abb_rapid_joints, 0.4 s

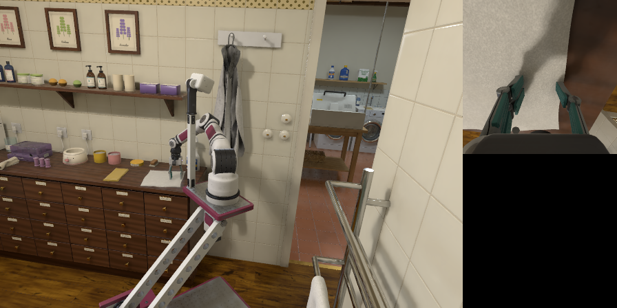R joints -65 72 38 69 -47 53 56, 252 646 865, 0 0 -100, 82 -57 0, 60. Torso joints 507. Camera -532 -1011 1678, 57 75 -33, 81 -59 5
MoveAbsJ [-65.4,72.1,37.9,69.2,-46.6,53.4,55.9], vmax, fine, tool0;
g_MoveTo 59.6;
Set_torso [507.1];

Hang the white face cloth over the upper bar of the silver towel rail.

MoveAbsJ [-65.7,72.5,37.6,68.8,-46.5,53.2,55.7], vmax, fine, tool0;
g_MoveTo 49.7;
